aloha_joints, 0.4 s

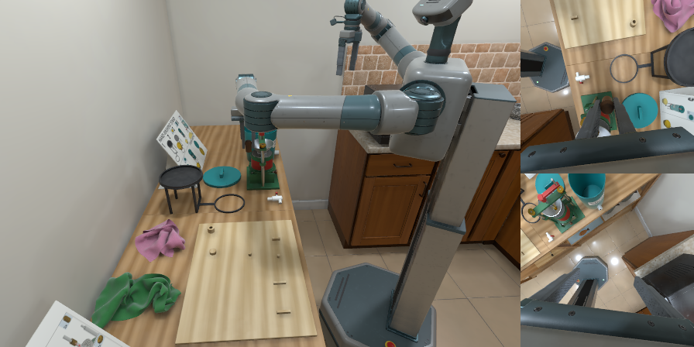R joints 121 56 -79 126 -54 107 -91, 396 -274 515, 0 0 -100, -19 -98 0, 128. L joints 90 30 -90 88 -90 91 -2, 670 163 258, 0 0 -100, 86 50 0, 29. Torso joints 850. Base. Camera 93 1114 771, 41 -76 -51, -88 -47 -1
[1.571, 0.531, -1.563, 1.532, -1.573, 1.582, -0.043, 0.23, 2.108, 0.973, -1.384, 2.203, -0.936, 1.872, -1.594, 1.00, 0.850, 0.000, 0.000, 0.000]

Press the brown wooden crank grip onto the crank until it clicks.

[1.638, 0.280, -1.529, 1.311, -1.530, 1.644, -0.010, 0.01, 2.108, 0.974, -1.384, 2.204, -0.935, 1.871, -1.595, 1.00, 0.850, 0.000, 0.000, 0.000]
